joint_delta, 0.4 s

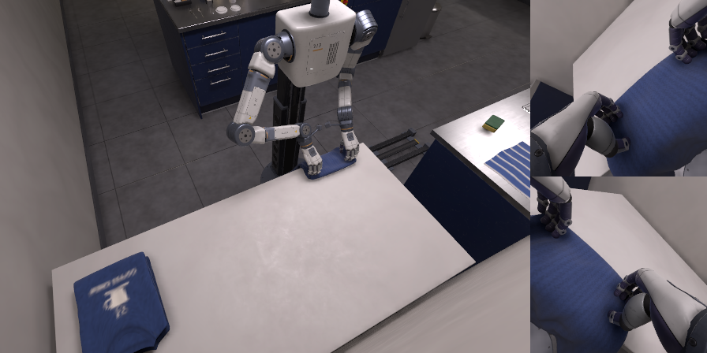R joints 32 39 -101 115 -12 -72 93, 315 -89 22, 0 0 -100, 98 18 0, 27, tips 15 25 125, 20 67 124, 4 68 125, -12 63 122, -28 65 110. L joints -25 15 -30 116 -21 -55 35, 311 104 23, 0 0 -100, -100 10 0, 38, tips 15 -19 124, 21 -72 126, 4 -72 125, -13 -73 122, -28 -76 109. Torso joints 862. Base. Camera 1020 -689 1183, -53 25 -81, 43 90 0

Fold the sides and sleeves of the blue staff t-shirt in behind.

R514495513482523517488499t500502499i500502500m500501500r500500500l500501500 L530496504482521493490501t501499501i500498500m501498500r500499500l500499500 B500500500
